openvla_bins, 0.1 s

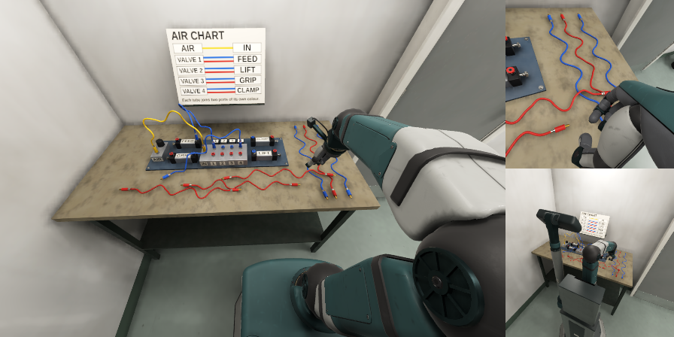R 212 -9 616, -45 61 65, 71 -19 68, 10, tips 17 29 106, 17 65 108, 7 43 74. Base. Head 0 49. Camera 1473, 0 -66 -75

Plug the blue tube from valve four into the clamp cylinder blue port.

124 128 129 129 126 126 28 128 128 128 128 128 128 128 128 128 128 128 128 128 128
